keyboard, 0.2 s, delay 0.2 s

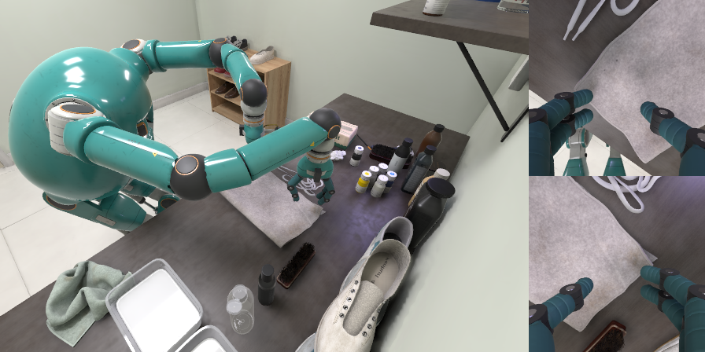R 138 525 475, 0 100 -1, 100 0 -2, 50, tips 0 -34 146, 12 33 146, -12 33 147. L -22 529 635, -1 100 0, -3 0 -100, 50, tips 0 34 146, 12 -33 147, -12 -33 146. Camera 598, 2 68 73, 100 -2 0

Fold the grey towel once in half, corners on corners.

-
